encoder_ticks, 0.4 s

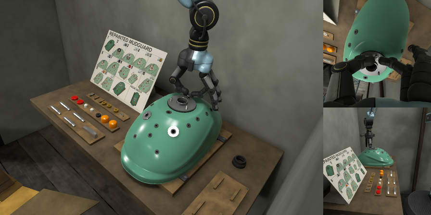R joints -16 66 -39 94 59 42 18, 748 -130 212, 0 0 -100, 34 -94 0, 8, tips 0 -18 158, 30 101 174, 0 13 159, -30 100 173. Torso joints 763. Base. Camera 148 -490 626, 64 52 -57, 66 -74 7
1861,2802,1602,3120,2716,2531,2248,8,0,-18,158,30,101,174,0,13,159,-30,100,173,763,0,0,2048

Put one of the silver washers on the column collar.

1860,2801,1604,3124,2717,2528,2247,0,0,-15,156,30,101,174,0,9,157,-30,100,173,763,0,0,2048
